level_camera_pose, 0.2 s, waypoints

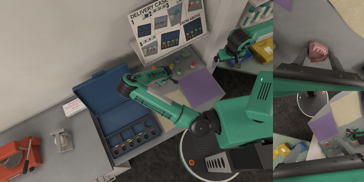R 334 945 509, 0 100 0, -99 0 -15, 110. L -3 1345 612, -19 97 15, -64 0 -77, 66. Base. Camera 1365, -13 92 37, 99 14 0
R584736377500600500401500485110 L499836403481597515436500423066 B500500500

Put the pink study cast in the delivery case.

L499836403481597515436499423059
